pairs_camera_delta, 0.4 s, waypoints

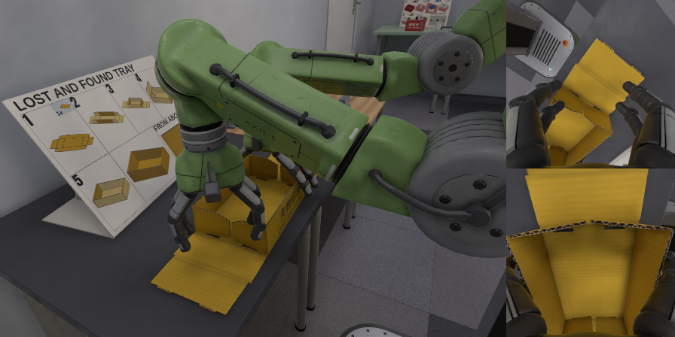R 33 33 710, 5 87 49, 88 20 -43, 126, tips 19 -101 127, 18 101 130, -18 101 130, -18 -99 131. L -49 95 493, 9 86 50, -99 14 -8, 90, tips 18 55 147, 18 -50 147, -18 -50 147, -18 50 147. Base. Camera 1169, -5 -87 -49

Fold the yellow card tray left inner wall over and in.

R: position x=+1 y=+8 z=+4 rotation rx=+0.0 ry=-0.1 rz=-0.1 thumb thumb_x=+0 thumb_y=+0 thumb_z=+0 index index_x=+0 index_y=+1 index_z=-1 middle middle_x=+0 middle_y=+1 middle_z=-1 ring ring_x=+0 ring_y=-1 ring_z=+0 | L: position x=-33 y=+13 z=-16 rotation rx=-1.1 ry=-22.1 rz=-14.5 grip=-30 thumb thumb_x=+0 thumb_y=-14 thumb_z=-3 index index_x=+0 index_y=+20 index_z=-16 middle middle_x=+0 middle_y=+19 middle_z=-16 ring ring_x=+0 ring_y=-20 ring_z=-16 | base forward=+0 left=+0 turn_left=+0.0
